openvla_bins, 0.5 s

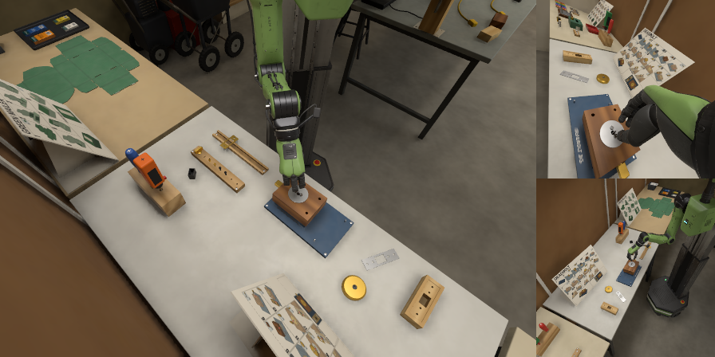R 84 7 784, 13 55 82, 3 83 -56, 14, tips 14 32 125, 24 61 126, 6 62 125, -10 40 66. Base. Camera 806, 1 -54 -84

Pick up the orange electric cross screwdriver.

128 116 110 128 128 128 37 128 128 128 128 128 128 128 128 128 128 128 128 128 128 128
